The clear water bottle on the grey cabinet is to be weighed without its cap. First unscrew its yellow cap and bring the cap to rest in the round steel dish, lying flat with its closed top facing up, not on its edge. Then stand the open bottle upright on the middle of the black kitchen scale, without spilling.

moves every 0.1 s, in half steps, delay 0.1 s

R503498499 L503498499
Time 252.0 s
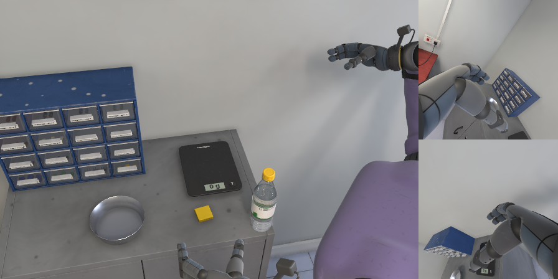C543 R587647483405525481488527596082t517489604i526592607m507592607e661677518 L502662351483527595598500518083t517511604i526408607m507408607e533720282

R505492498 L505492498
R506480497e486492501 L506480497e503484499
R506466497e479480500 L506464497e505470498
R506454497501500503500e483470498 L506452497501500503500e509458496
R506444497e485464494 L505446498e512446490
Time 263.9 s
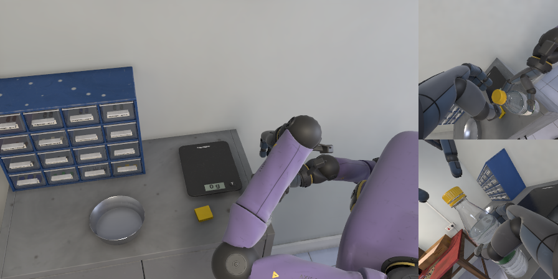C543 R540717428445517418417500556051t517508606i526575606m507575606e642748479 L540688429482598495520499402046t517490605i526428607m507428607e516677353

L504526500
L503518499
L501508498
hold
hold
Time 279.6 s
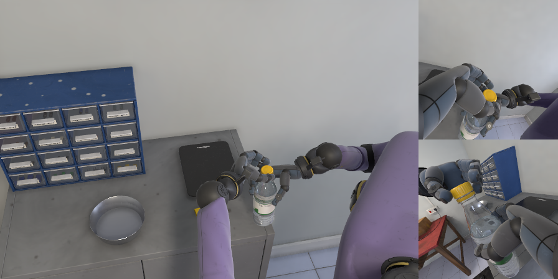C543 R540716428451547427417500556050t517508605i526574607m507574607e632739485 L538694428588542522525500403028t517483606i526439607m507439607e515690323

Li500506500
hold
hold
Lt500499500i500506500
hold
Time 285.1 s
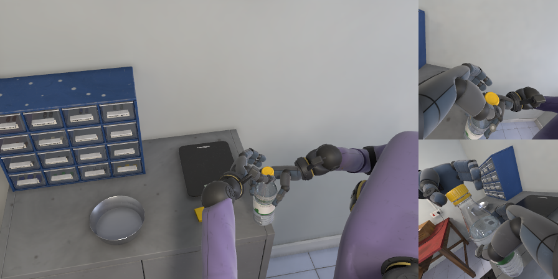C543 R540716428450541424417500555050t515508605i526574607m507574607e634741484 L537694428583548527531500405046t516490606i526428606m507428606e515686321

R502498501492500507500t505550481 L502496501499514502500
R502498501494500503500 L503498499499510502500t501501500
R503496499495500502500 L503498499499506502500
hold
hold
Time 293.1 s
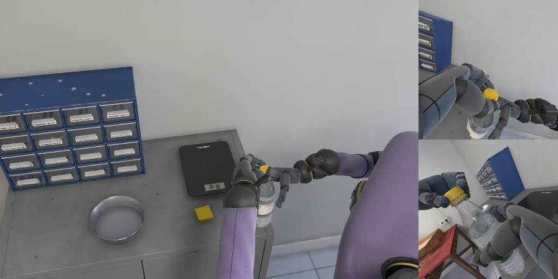C543 R539716428447528420417500555074t517496605i526585606m507585606e639745482 L537694428570555545555499416022t518481605i526443606m507443606e517673313

R502498501494500503500 L504494502496532507500
R502498501495500504500 L504494502496528507500
R502498501495502504500 L504494502499524506500
L502494501499522506500e495502531
R501498498497500501500 L502494501498516504500
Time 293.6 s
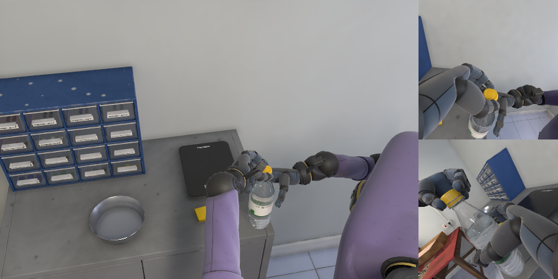C543 R539716429446522419417500556074t517496605i526585606m507585606e641746481 L537694428576561523530499405022t518481605i526443606m507443606e515678321

L502496501499510502500
R503498499499500502500 L503498499
hold
hold
hold
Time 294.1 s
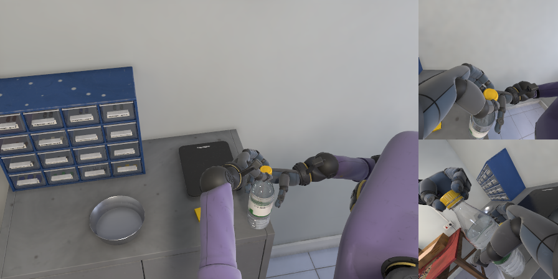C543 R539716428445521419417500556074t517496605i526585606m507585606e641746480 L537694428577562516521498402022t518481605i526443606m507443606e514678324

hold
hold
L500494500
Lt505465486
hold
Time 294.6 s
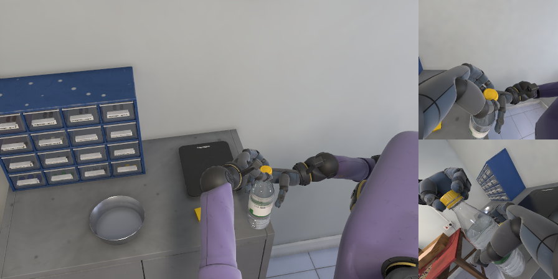C543 R539716428445521419417500556074t517496605i526585606m507585606e641746480 L537694428577562516522498402022t518481605i526443606m507443606e514678324

hold
R502498501t500506500i500494500m500494500
hold
R502498501t500506500i500494500m500494500
Rt500506500i500494500m500494500
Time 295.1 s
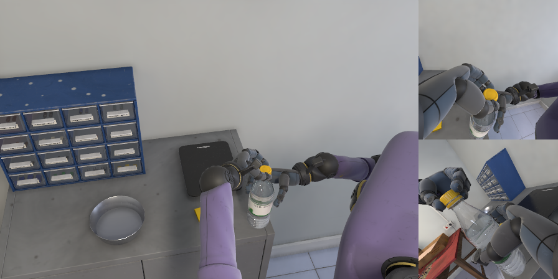C543 R539716429445521419417500556065t517500605i526581606m507581606e641746480 L537694428576562516522498402022t517481605i526443606m507443606e514678325

Rt500506500i500499500m500495500
Rt500501500m500499500 Lt505463483i500525486
Rt501520499i500486499m500493500 Lt506459480i500528484m500516493
Rt503539493i500472495m500484499 Lt506458479i500528483
Rt505552482i500462488m500478496 Lt507455476i500531481m500518492
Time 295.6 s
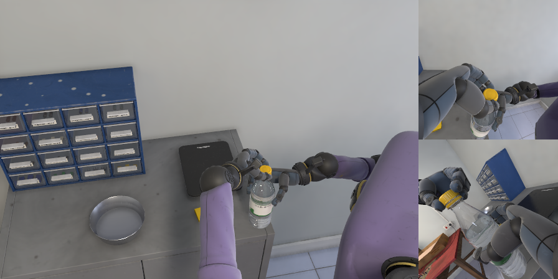C543 R539717429445521419417500556057t517504605i526578606m507578606e641746480 L537694428577562516522498402022t517481605i526443606m507443606e514678325

Lt507454474i500531480m500519491
Rt505551480i500462486m500477495
hold
Ri500461486
hold
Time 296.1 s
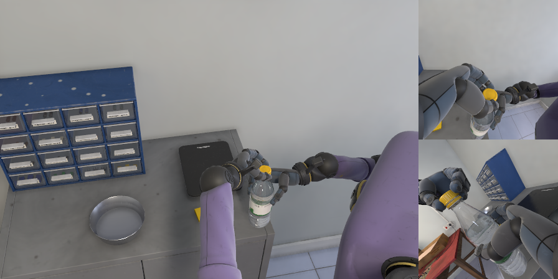C543 R539717429445521419417500556051t516509606i526576606m507576606e641746480 L537694428577562516522498402021t516480605i526444606m507444606e514678324

hold
hold
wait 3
L501496498502494501500
L501494498502490501500
L499494497500488500500
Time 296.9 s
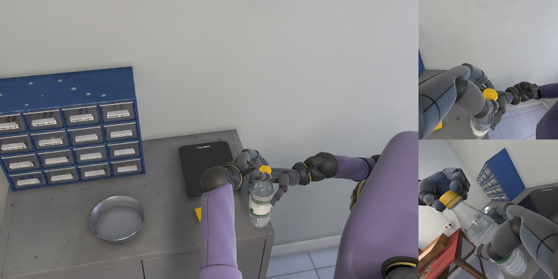C543 R539717429445521419417500556051t516509606i526576606m507576606e641746480 L537694428576563518524498403021t516480605i526444606m507444606e515678324

L499496497500486500500
L499496497502484501500
L499494497502486501500
L497494496500486500500
L496496498499484502500
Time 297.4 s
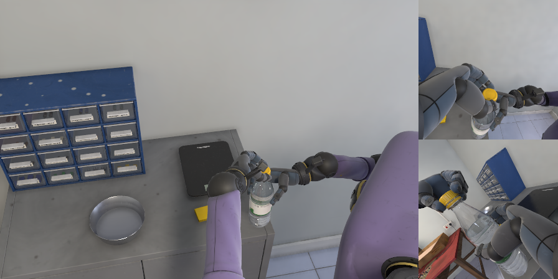C543 R539716429446521419417500555051t516509606i526576606m507576606e641746480 L537694428573562527536498407021t515480605i526444606m507444606e515676320

L498496499501484503500
L501496498502484501500
L501494498502484501500
L499494497502484501500e506480489
L500496500502482501500t512455475i500532479
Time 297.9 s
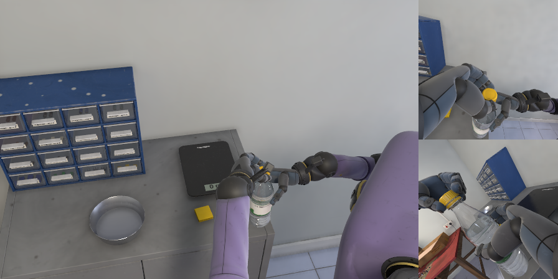C543 R539717429446521418416501555051t516509606i526576606m507576606e641746481 L536694427569563535547498412020t513479605i526443607m507443607e517673316

L500496500502484501500
L500496500502488501500
L498494499
hold
Rt507549480m500476495
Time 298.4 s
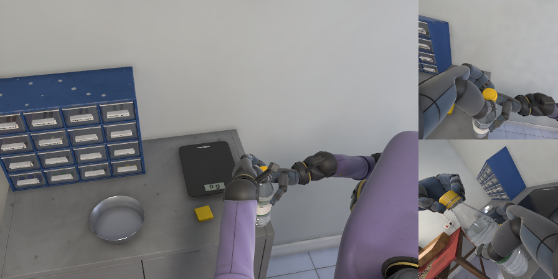C543 R539717429447521418416501555051t516509606i526576606m507576606e641745481 L536694427566563541554498416020t513479605i526443607m507443607e518669314

Lt514456475i500533478m500520490
L499496502502490501500
L500496500502484501500
L498494499502482501500
L498494499502480501500
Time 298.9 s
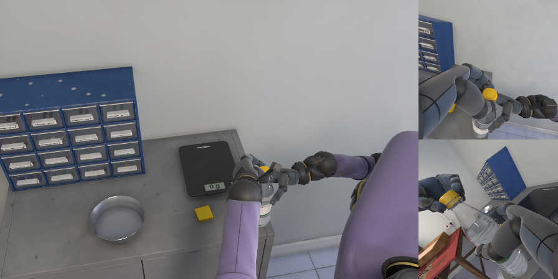C543 R539717429447521418416500555051t516509606i526576607m507576607e641745481 L537694427564563544558498419020t513479604i526443607m507443607e518668314

L498496499502480501500
L498496499502480501500
L498496499502480501500e505484496
L496494498504480502500t516456475i500534477m500521489
L496494498502480501500
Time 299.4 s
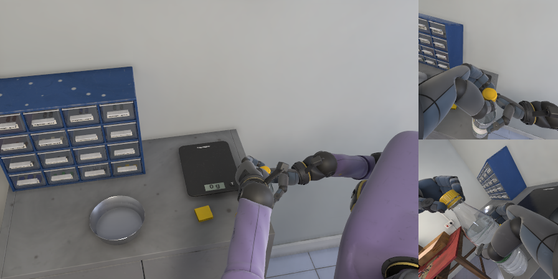C543 R539717429447521418416501554051t516510605i526577607m507577607e641745482 L537694427557563552569498427020t512478604i526442607m507442607e519664312

L496494500502480501500
L498496499502486501500
hold
L499494497
hold
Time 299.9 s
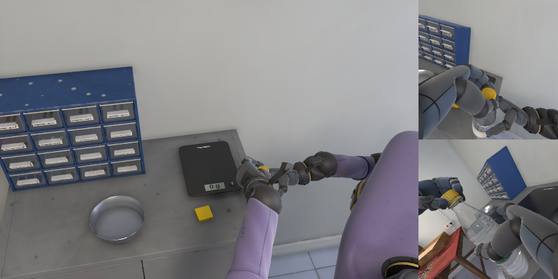C543 R539717428447521418416501554051t518509606i526576607m507576607e641745481 L536694427552563558575499434018t519478605i526445606m507445606e519664312

Lt505458476i500529481m500517492
L504496497498492499500
L503496495498486499500
L501496494496482498500
L501496494497482496500
